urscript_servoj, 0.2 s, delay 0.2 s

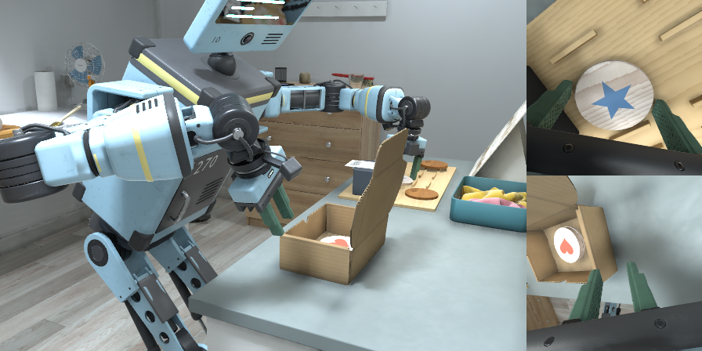R joints 115 83 -72 120 111 -76 42, 439 -329 134, 19 45 -87, -5 -88 -47, 30. L joints 115 69 -85 95 -88 97 -18, 480 445 29, -14 -1 -99, 69 72 -10, 97. Torso joints 358. Base. Camera 780 -1100 447, -42 87 -27, 90 44 1
servoj([2.0086, 1.4553, -1.2545, 2.0874, 1.9299, -1.3222, 0.7343]) # right
rq_move(185) # right
servoj([2.0063, 1.2030, -1.4861, 1.6525, -1.5390, 1.6946, -0.3210]) # left
rq_move(30) # left
set_torso([0.358])
set_base([0.000, 0.000, 0.0000])

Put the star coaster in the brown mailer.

servoj([2.0010, 1.2040, -1.4874, 1.6529, -1.5414, 1.6885, -0.3221]) # left
rq_move(16) # left
set_base([0.000, 0.000, 0.0001])
